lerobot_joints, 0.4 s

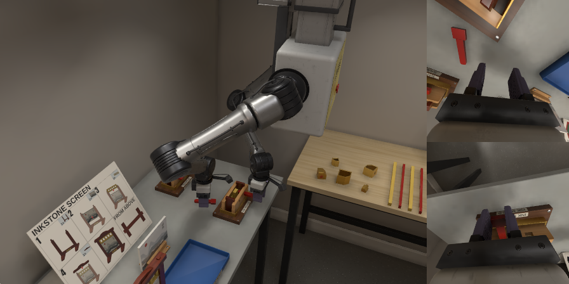R joints 48 0 -128 105 37 -75 -49, 128 44 69, 0 0 -100, 5 100 0, 27. L joints 62 38 -121 111 46 -58 -68, 319 179 94, 0 0 -100, -34 94 0, 46. Torso joints 560. Base. Camera -161 1259 1114, 32 -78 -53, -93 -38 0
{"right_j1.pos": 47.7, "right_j2.pos": -0.2, "right_j3.pos": -128.3, "right_j4.pos": 105.2, "right_j5.pos": 37.2, "right_j6.pos": -74.5, "right_j7.pos": -48.7, "right_grip.pos": 29, "left_j1.pos": 61.9, "left_j2.pos": 38.2, "left_j3.pos": -120.8, "left_j4.pos": 110.6, "left_j5.pos": 45.8, "left_j6.pos": -58.3, "left_j7.pos": -68.4, "left_grip.pos": 49, "t1.pos": 560.3, "forward.pos": 0.0, "left.pos": 0.0, "turn_left.pos": 0.0}

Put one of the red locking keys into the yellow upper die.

{"right_j1.pos": 50.5, "right_j2.pos": 1.2, "right_j3.pos": -126.8, "right_j4.pos": 103.7, "right_j5.pos": 40.1, "right_j6.pos": -71.9, "right_j7.pos": -52.5, "right_grip.pos": 0, "left_j1.pos": 61.9, "left_j2.pos": 38.2, "left_j3.pos": -120.8, "left_j4.pos": 110.6, "left_j5.pos": 45.9, "left_j6.pos": -58.3, "left_j7.pos": -68.5, "left_grip.pos": 49, "t1.pos": 560.2, "forward.pos": -0.1, "left.pos": 0.1, "turn_left.pos": 0.0}
